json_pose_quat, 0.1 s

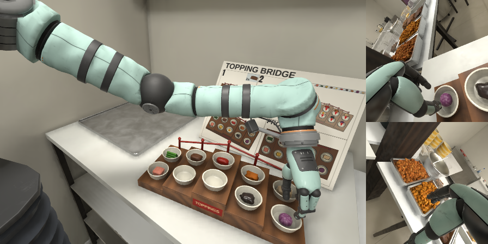R 390 -211 284, 0 0 -100, 100 0 0, 81, tips 13 -10 103, 18 89 104, 3 89 105. L 585 273 82, 5 1 -100, -31 95 0, 16, tips 13 -19 104, 12 -59 105, 6 -36 62. Base. Camera 448 -19 394, -25 84 -48, 96 29 1
{"right": {"position": [0.390, -0.211, 0.284], "rotation": [0.002, -0.707, -0.707, 0.002], "gripper": 0.081, "thumb": [0.013, -0.010, 0.103], "index": [0.018, 0.089, 0.104], "middle": [0.003, 0.089, 0.105]}, "left": {"position": [0.585, 0.273, 0.082], "rotation": [0.024, -0.155, 0.988, 0.004], "gripper": 0.016, "thumb": [0.013, -0.019, 0.104], "index": [0.012, -0.059, 0.105], "middle": [0.006, -0.036, 0.062]}, "base": [0.000, 0.000, 0.000]}

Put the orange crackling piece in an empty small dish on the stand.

{"right": {"rotation": [0.001, -0.707, -0.707, 0.002]}, "left": {"position": [0.585, 0.273, 0.073], "rotation": [0.024, -0.159, 0.987, 0.004], "middle": [0.005, -0.037, 0.062]}}
